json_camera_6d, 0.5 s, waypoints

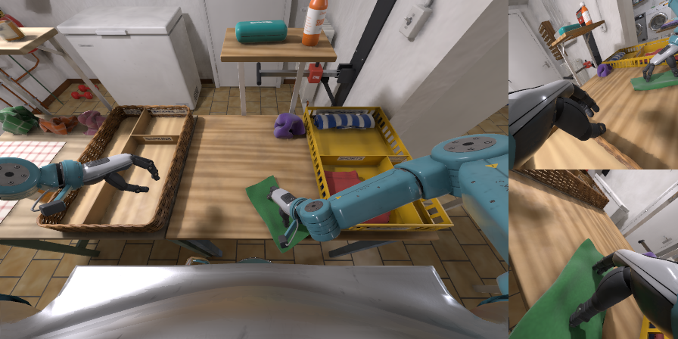R 81 137 578, -1 53 85, -43 -77 48, 95, tips 16 -8 124, 22 102 125, 4 102 126. L -294 36 475, 40 51 76, -50 82 -29, 25, tips 15 -27 124, 21 -67 126, 4 -67 126. Base. Head 0 57. Camera 581, 0 -54 -84
{"right": {"position": [0.081, 0.137, 0.578], "rotation": [-0.901, 0.363, -0.236, -0.433, -0.766, 0.476], "gripper": 0.095, "thumb": [0.016, -0.008, 0.124], "index": [0.022, 0.102, 0.125], "middle": [0.004, 0.102, 0.126]}, "left": {"position": [-0.294, 0.036, 0.475], "rotation": [0.771, 0.265, -0.579, -0.498, 0.818, -0.287], "gripper": 0.025, "thumb": [0.015, -0.027, 0.124], "index": [0.021, -0.067, 0.126], "middle": [0.004, -0.067, 0.126]}, "base": [0.000, 0.000, 0.000], "head": [0.001, 1.000]}

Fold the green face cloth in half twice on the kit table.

{"right": {"position": [0.085, 0.145, 0.574], "rotation": [-0.956, 0.244, -0.161, -0.293, -0.812, 0.505], "gripper": 0.077, "thumb": [0.015, 0.003, 0.126], "index": [0.021, 0.094, 0.126], "middle": [0.004, 0.099, 0.126]}, "left": {"position": [-0.294, 0.036, 0.475], "rotation": [0.771, 0.265, -0.579, -0.498, 0.818, -0.287], "gripper": 0.024, "thumb": [0.015, -0.028, 0.124], "index": [0.021, -0.067, 0.126], "middle": [0.004, -0.066, 0.125]}, "base": [0.000, 0.000, 0.000], "head": [0.001, 1.000]}
